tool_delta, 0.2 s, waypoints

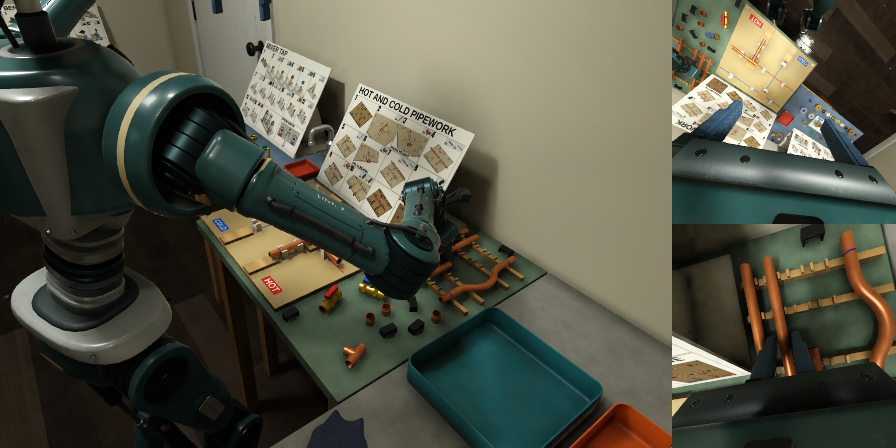R 249 654 822, 38 88 27, 57 0 -82, 22. L -183 172 957, 0 100 0, -85 0 53, 110. Base. Camera 683, 0 58 82, 100 -1 0

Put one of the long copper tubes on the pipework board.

R499500504 B500500500
